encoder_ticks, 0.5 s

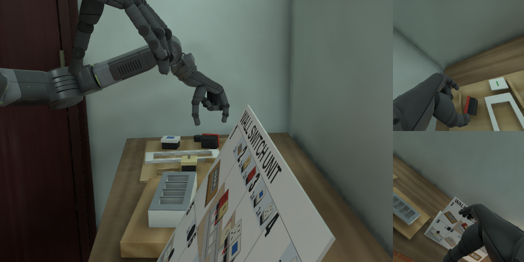R joints 134 45 -76 111 -87 102 -114, 435 -162 333, 0 0 -100, 100 0 0, 96, tips 15 -12 123, 21 106 124, 4 106 125, -13 107 122, -28 104 102. L joints 71 63 -40 75 62 -73 22, 603 520 87, 2 -8 -100, -95 -32 0, 43, tips 15 -7 124, 15 -85 126, 6 -44 74, -10 -40 66, -22 -39 59. Torso joints 180. Base. Camera 508 -849 422, 4 97 -26, 100 -5 -3
3573,2558,1186,3309,1056,3212,752,96,15,-12,123,21,106,124,4,106,125,-13,107,122,-28,104,102,2858,2769,1591,2896,2750,1217,2303,43,15,-7,124,15,-85,126,6,-44,74,-10,-40,66,-22,-39,59,180,0,0,2048

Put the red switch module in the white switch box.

3573,2559,1186,3309,1056,3212,752,96,15,-12,123,21,106,124,4,106,125,-13,107,122,-28,104,102,2869,2741,1639,2748,2945,1211,1944,41,15,-8,125,15,-85,126,6,-44,74,-10,-40,66,-22,-39,60,180,0,0,2048
